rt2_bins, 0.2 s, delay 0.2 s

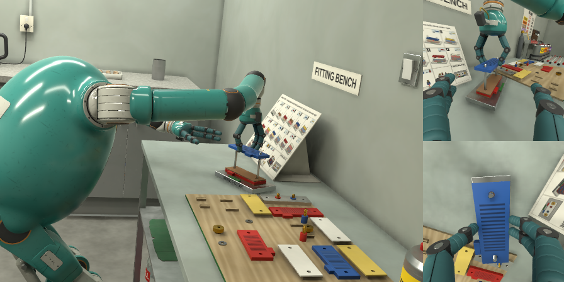R 636 -128 132, 1 -2 -100, 100 8 1, 51, tips 0 -35 146, 12 34 147, -12 34 147. L 559 19 128, 42 -90 -9, -91 -42 0, 126, tips 0 75 145, 12 -74 147, -12 -74 147. Base. Camera -479 -1547 583, 54 80 -24, 84 -53 11

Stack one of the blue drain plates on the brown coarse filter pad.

0 128 128 125 128 128 128 182 128 128 128 128 128 128 128 128 128 128 128 128 128 128 128 0 128 128 128 128 128 128 128 128 128 128 128 128
